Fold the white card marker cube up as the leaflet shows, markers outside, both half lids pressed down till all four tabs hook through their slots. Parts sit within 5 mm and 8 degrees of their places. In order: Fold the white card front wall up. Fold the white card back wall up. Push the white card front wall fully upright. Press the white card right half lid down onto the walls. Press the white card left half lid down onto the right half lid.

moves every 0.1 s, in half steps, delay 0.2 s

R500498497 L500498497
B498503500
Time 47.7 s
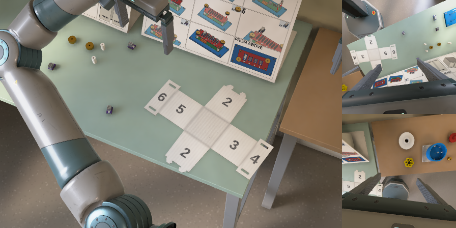C564 R588775394500600500579500438128e612734317 L463769429500600500421500562128e394740398

B494512500
B489524500
B484536500
B479546500
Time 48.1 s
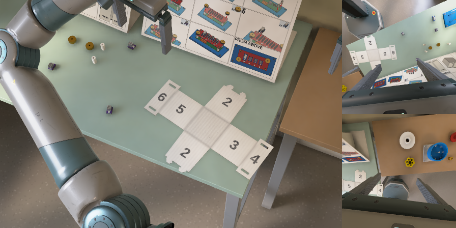C564 R584775395499600500579500438128e607734318 L459769430499600500421500562128e389740399

B476553499
B474557499
B473558500
B474557500
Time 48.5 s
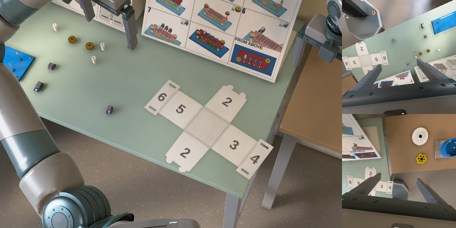C564 R560775401500600500579500438128e584734324 L435769436500600500421500562128e366740405

B476553500
B479547500
B483538500
B488527500
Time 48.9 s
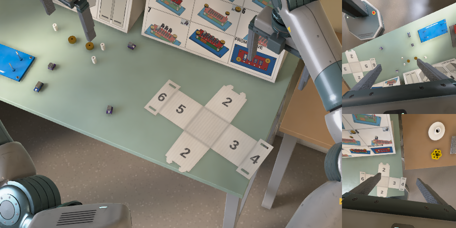C564 R535775407500600499579499438128e560734330 L411769442500600500421500562128e342740411

B493514500
hold
hold
hold
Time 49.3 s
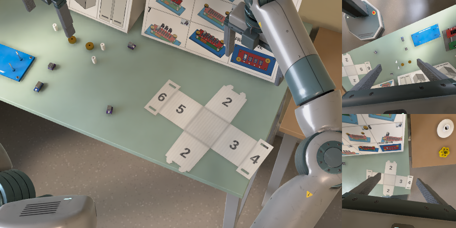C564 R528775409500600499579499438128e552734331 L403769444500600500421500562128e335739413

hold
hold
hold
hold
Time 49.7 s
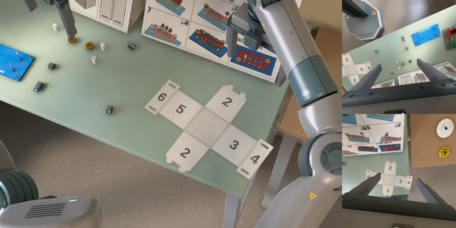C564 R528775409500600499579500438128e552734331 L404769444500600500421500562128e334740413

hold
hold
hold
hold
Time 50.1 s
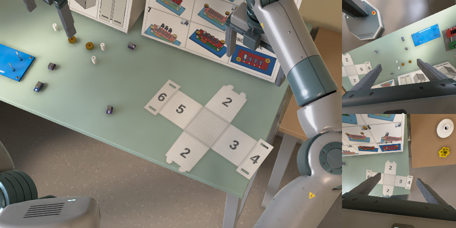C564 R528775409500600500579500438128e552734331 L404769444500600500421500562128e334740413

R495502493500500500482 L509500491497496500460
R490506490e502496496 L518504487496492501460
R487510485 L530506484493486500460
R484512484e506490491 L533510481492484499500
R480516482e506486488 L538512478492480499500
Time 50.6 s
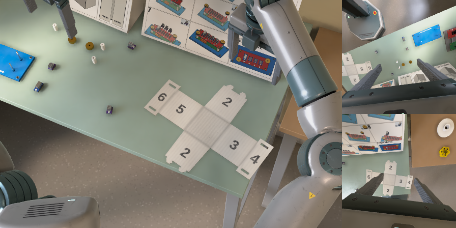C564 R527776408500600499579500438110e553734331 L405770443500600498420501560128e336739414

R479518481e505480487 L543516475489478498460
R475518478 L551516472487476499462
R474520477 L555518471486476498500
R471524476 L561518472486474498500
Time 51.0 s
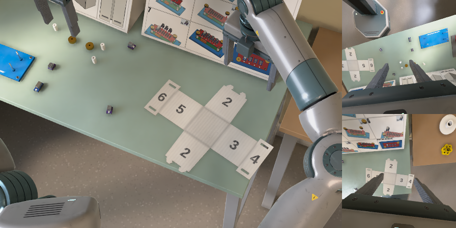C564 R524779405500600500579499438110e555731328 L412772440501600492413505550059e340738416

R468526476 L564520472483472497500
R466526475 L565520471483468497500
R464528474 L565524467483468497500
R463528472 L564524465483466497500e531498513
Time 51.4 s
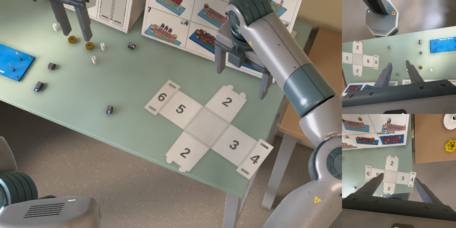C564 R519783402500600500579500438110e556732327 L423776436504599484407510535050e346738419

R464530469 L565524464482466498500
R463530468 L568526465480464497500
R463532468 L569530466480464497500
R461532469 L567534467480464497500
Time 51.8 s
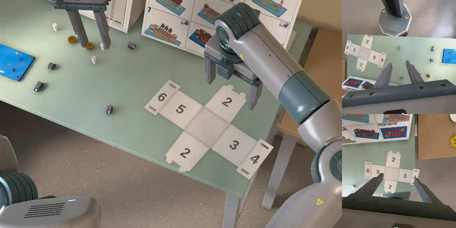C564 R513788397500600500579500438110e558735326 L434781431509596475402513514050e351737421

R460534467 L566534466480464497500
R459532465 L566534466480464497500
R459532465 L565536464480462497500e522512511
R459532465 L566538466480462497500
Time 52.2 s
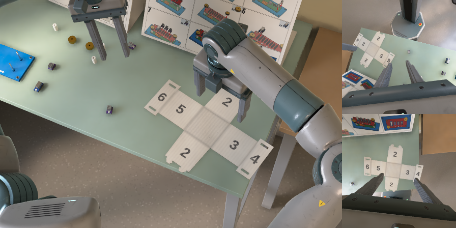C564 R507793393500600500579500438110e559737326 L444786426516593468401515494050e354739423

R459534465 L566540466480464497500
R459534465e499512506 L565540467480464497500
R460532467 L564538470480464497500
R463530468 L561538472482466498500
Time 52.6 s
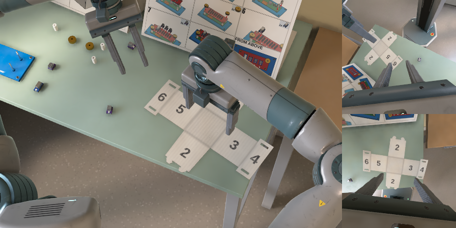C564 R499800387500600500579499438110e559740327 L457793420526588461406514469050e358742425

R465528468 L556538473483466497500
R465526471 L554538476483468497500
R466524473 L553536478483468497500
R467524474 L548534478483470497500
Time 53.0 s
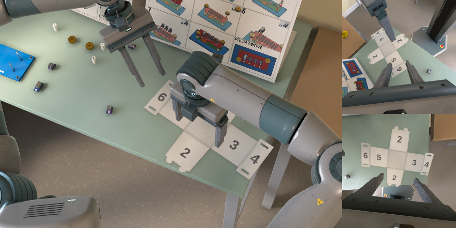C564 R493806382500600500579500438110e559742328 L467801416535584458415510449050e361746427

R471524476 L544534476486472498500e513514505
R474522477 L542534476488474496500
R477520477 L540532477489476498500
R479516481 L537530479489478498500
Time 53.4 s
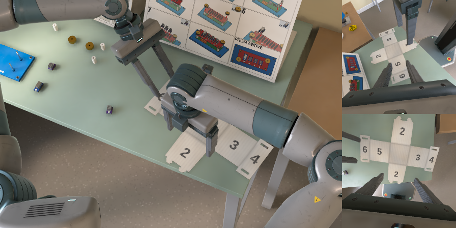C564 R488810378500600499579499438110e558743329 L475806414543579457424506436050e362748427

R481514484 L532526483489480498500
R482512485 L527522486492482499500
R485512489 L521518488492486499500
L513510491
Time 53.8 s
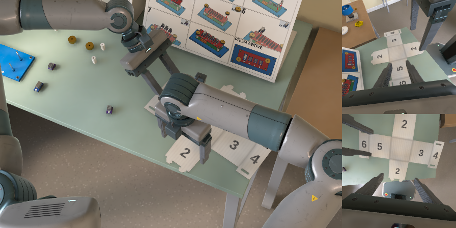C564 R484813375500600500578500438110e556745331 L482812410550576458434502425050e364751428

R495502493 L507504493497496500500
L502500496500498500500
R499498496
hold
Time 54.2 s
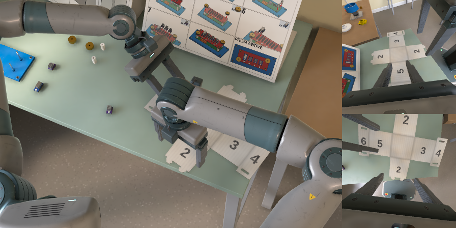C564 R483815374500600499579499438110e556746331 L484814409552574458438500422050e365752429

hold
hold
hold
R499496496 L499496496
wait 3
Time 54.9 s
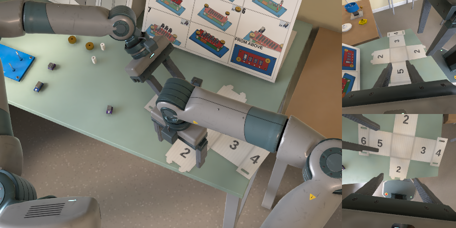C564 R483814373500600499579500438110e556746331 L484814409553574459438500421050e365751428

hold
R500506497500500500490 L502504499
R500516500 L502510499
R500526500 L499520498
R498532501 L499526498
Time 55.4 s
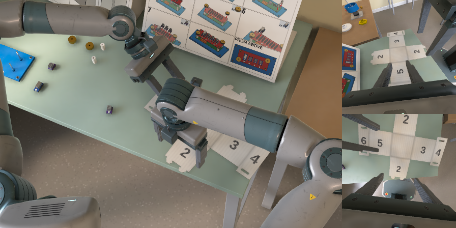C564 R482815373500600499579500438100e556747332 L484815409553574459438500421050e365752429

R498538501501500502500 L497530500
R497542500 L498530501
R499542498 L500532500
R500536500 L500532500e510510503
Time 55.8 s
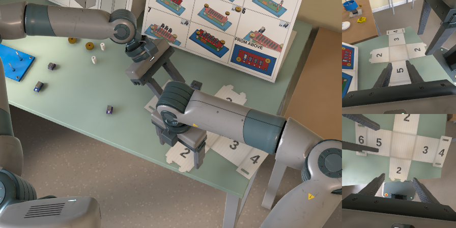C564 R482821374500600499579500438100e556751332 L484819409553574459438500421050e365754429

R500530497 L502528499
R502524499 L500522500
R502518496 L500516497
R502510499 L500508497
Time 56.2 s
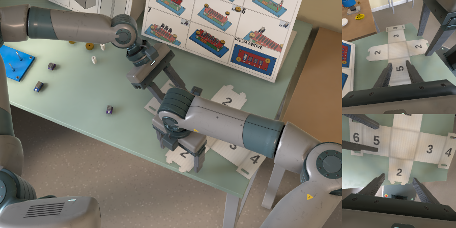C564 R482827374499600499579500438100e556754333 L484824410553574458438500421050e366755429

R502506499 L500506497
L500506497
R499502498
R498502497 L499504498
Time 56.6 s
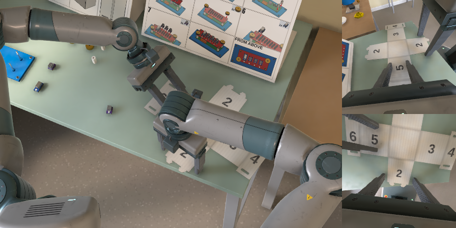C564 R482829374499600499579500438100e556756333 L484827410553574459438500421050e366757429

hold
hold
hold
hold
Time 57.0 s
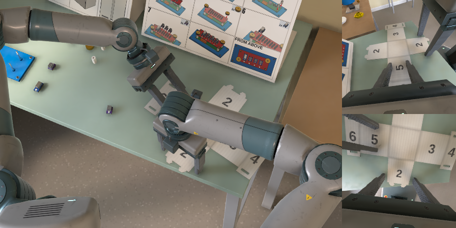C564 R482830374500600500579500438100e556756333 L484827410553574458438500421050e366757429

R498504497
hold
hold
R499504498500500503497
R497502500
R497502500500500503497
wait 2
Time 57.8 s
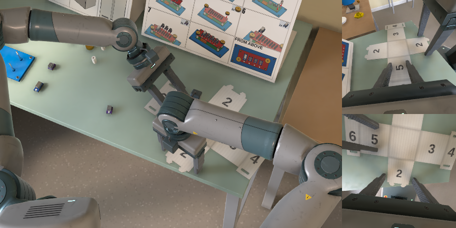C564 R482829374500600500579500438094e556756333 L484827410553574458438500421050e366757429

hold
R499502498501500502497
hold
R499502498501500502497
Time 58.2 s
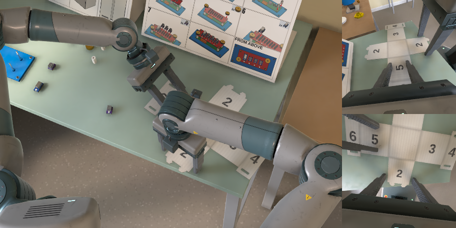C564 R482829374499600499579500438091e556756333 L484827410553574458438500421050e366757429

hold
R499502498500500500497
hold
R500502497501500502497
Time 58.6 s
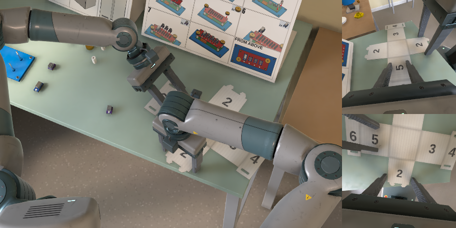C564 R482829374500600499579500438085e556756333 L484827410553574458438500421050e366757429

hold
R500502497498500501497
hold
R500502497500500500497
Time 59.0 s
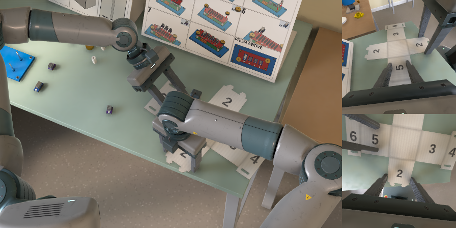C564 R482829374499600499579500438081e556756333 L484827410553574458438500421050e366757429

hold
hold
hold
hold
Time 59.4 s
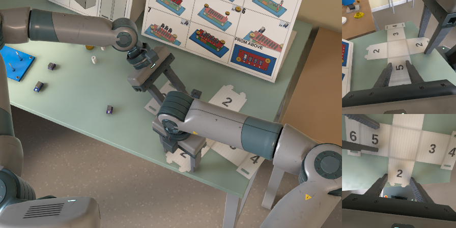C564 R482830374500600500579500438080e556756333 L484827410553574458438500421050e366757429

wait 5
R500498497
R502492499
R502488499
R502482499
R503480500
R503480500
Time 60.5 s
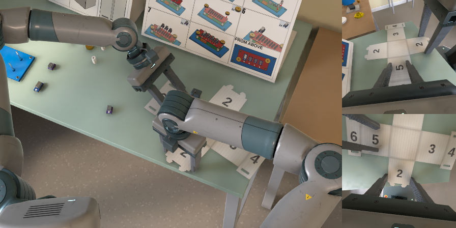C564 R482828374499600499579500438080e556755333 L484827410553574458438500421050e366757429

R504478502
R504478502
R505476504498500501500
R505478504498500504500
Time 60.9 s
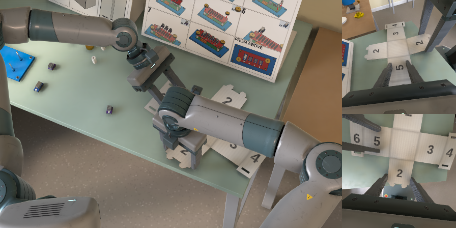C564 R482825375499600499579500438080e556753333 L484827410553574459438500421050e366757429

R506480505496500505500
R506482505495500506500
R506484505493500507500
R506484505492500506500
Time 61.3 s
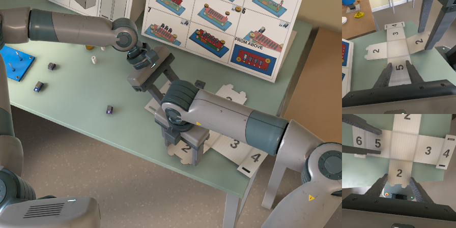C564 R483821376497600497579500438079e557752332 L484827410553574459439500421050e366757429

R505486504493500505497
R505488504495498503500
R504492502498500504497
hold
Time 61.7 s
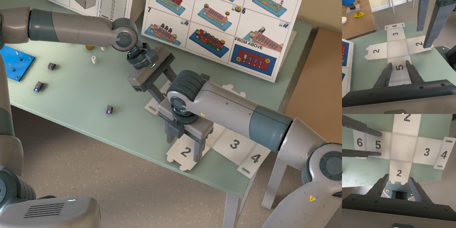C564 R484819377494600492579500438075e557752332 L484827410553574459438500421050e366757429

hold
hold
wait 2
R499502496502500499522
R497504492
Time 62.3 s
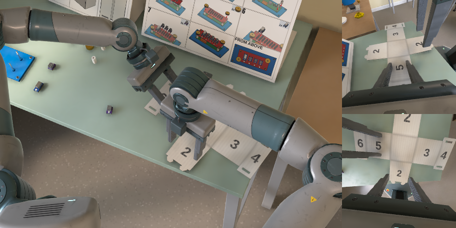C564 R485819377493599492579501438072e557753331 L484827410553574459438500421050e366757429

R494510487502500496500e497496502
R490512485504500495500
R487516485507500495500
R487518485507498495500
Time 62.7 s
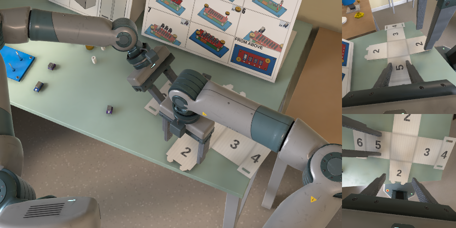C564 R484820377493599492579500438094e557753331 L484827410553574459438500421050e366757429

R488520486507500495500
R490522490507500495500
R494522492507500495500
R500522493507500495500
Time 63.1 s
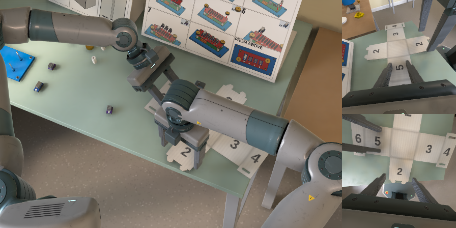C564 R482823374497600497579500438094e556753332 L484827410553574459438500421050e366757429

R501522494
R502520496503500498500
R500518497
R502514499
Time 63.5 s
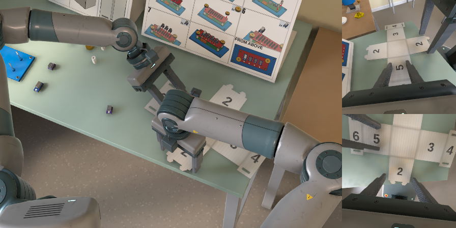C564 R482827373499600500579500438094e556754333 L484827410553574459438500421050e366757429

hold
R500504497
hold
R499502498500500500497
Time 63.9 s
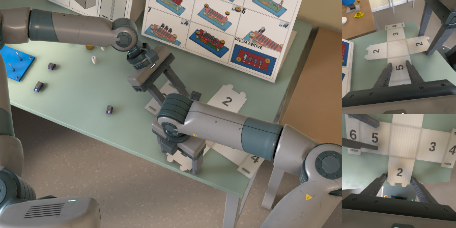C564 R482829373500600500579500438094e556755333 L484827410553574459438500421050e366757429

hold
R500502497501500502497
R500502497
R500502497500500500497
